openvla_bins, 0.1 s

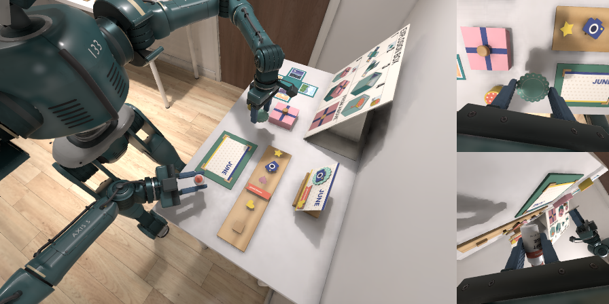R -80 82 610, 90 -12 41, -23 -95 21, 29. L 111 -134 727, 2 54 84, -66 64 -40, 62. Base. Camera 634, -2 -54 -84

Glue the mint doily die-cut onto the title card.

130 124 129 135 127 132 64 129 120 133 128 128 128 142 128 128 128
